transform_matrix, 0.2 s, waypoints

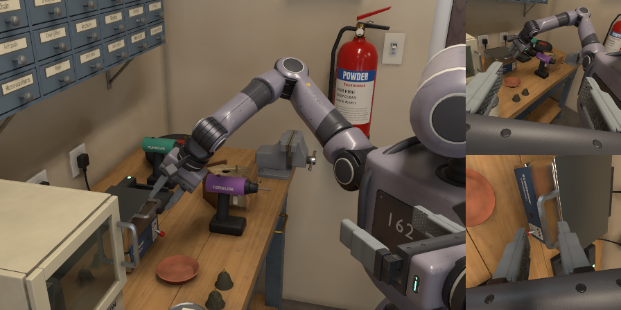R 411 -514 1059, 41 -40 -82, 58 -58 57, 36. L 361 102 1296, -16 -98 -7, -99 16 -3, 94. Camera 766 438 1605, -46 -80 -40, -87 50 0
right matrix: 0.708 0.578 0.405 0.411 0.706 -0.583 -0.402 -0.514 0.004 0.571 -0.821 1.059; gripper: 0.036
left matrix: -0.039 -0.986 -0.161 0.361 -0.065 0.163 -0.985 0.102 0.997 -0.028 -0.070 1.296; gripper: 0.094

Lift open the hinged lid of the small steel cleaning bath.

right matrix: 0.709 0.577 0.405 0.411 0.705 -0.584 -0.402 -0.513 0.005 0.571 -0.821 1.060; gripper: 0.026
left matrix: -0.039 -0.986 -0.161 0.361 -0.064 0.163 -0.984 0.102 0.997 -0.028 -0.070 1.296
